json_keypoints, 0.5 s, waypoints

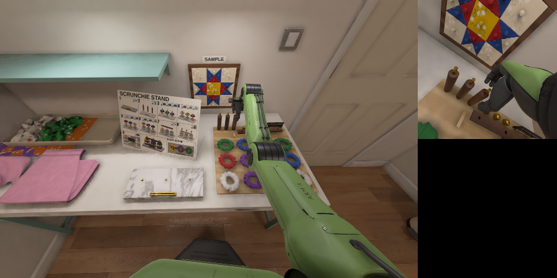R 762 -92 878, 0 0 -100, 99 12 0, 52, tips 15 13 125, 23 80 125, 6 80 126, -10 40 66. Base. Head 5 48. Camera 129 7 1366, 67 6 -74, 9 -100 0
{"arm": {"points": [761.5, -93.0, 997.6, 726.0, -96.9, 877.6, 797.1, -87.9, 877.6], "thumb": [14.9, 13.4, 124.9], "index": [23.5, 80.5, 125.3], "middle": [6.0, 79.7, 125.6], "ring": [-9.9, 40.2, 66.0]}, "base": [0.0, 0.0, 0.000], "head": [0.086, 0.837]}

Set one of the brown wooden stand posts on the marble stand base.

{"arm": {"points": [761.5, -93.1, 966.8, 725.9, -97.2, 846.8, 797.0, -88.4, 846.8], "thumb": [15.3, 14.1, 124.5], "index": [24.1, 80.2, 125.5], "middle": [6.1, 79.4, 125.5], "ring": [-9.8, 40.3, 65.9]}, "base": [0.1, 0.0, 0.000], "head": [0.087, 0.840]}
